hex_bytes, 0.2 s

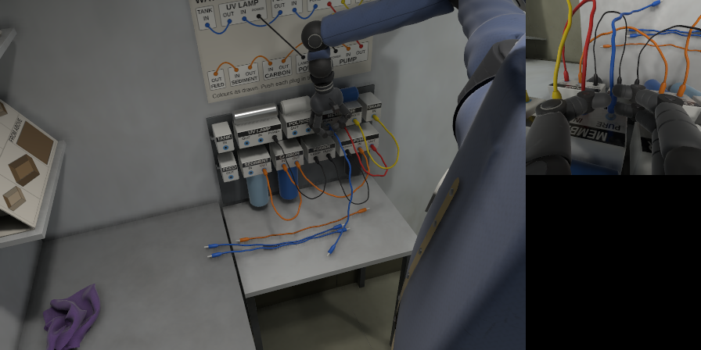R 166 821 1295, 14 99 9, -96 16 -25, 2, tips 0 -15 159, 15 7 162, -15 12 160. Base. Camera 1883, -6 61 79, 100 9 0

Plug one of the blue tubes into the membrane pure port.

7D97FE7FD800800800FFF8007F380080080180280080D800800800800
